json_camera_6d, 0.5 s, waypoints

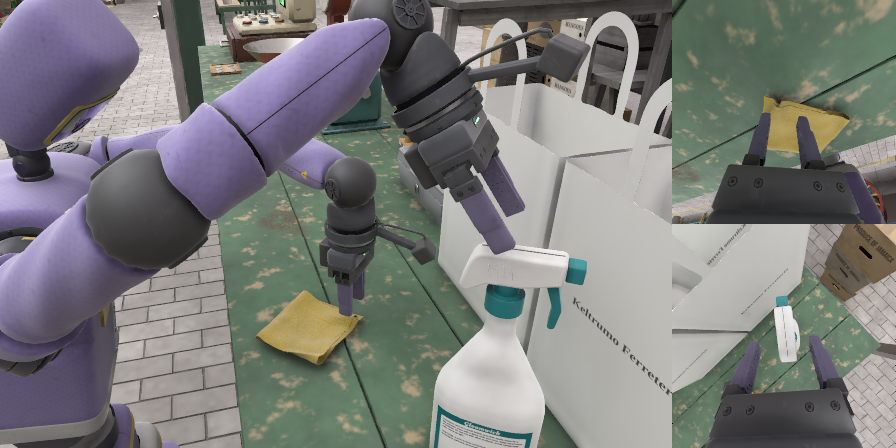R 138 -5 440, 55 81 20, -39 46 -80, 56. L 22 104 747, 2 87 49, -43 45 -78, 30. Camera 509, -2 -87 -49
{"right": {"position": [0.138, -0.005, 0.440], "rotation": [0.741, -0.358, -0.568, -0.392, 0.456, -0.799], "gripper": 0.056}, "left": {"position": [0.022, 0.104, 0.747], "rotation": [0.901, 0.194, -0.387, -0.433, 0.446, -0.783], "gripper": 0.030}}

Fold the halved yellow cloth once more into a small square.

{"right": {"position": [0.138, -0.005, 0.440], "rotation": [0.741, -0.359, -0.568, -0.392, 0.455, -0.799], "gripper": 0.056}, "left": {"position": [0.025, 0.109, 0.747], "rotation": [0.869, 0.227, -0.440, -0.495, 0.431, -0.755], "gripper": 0.030}}
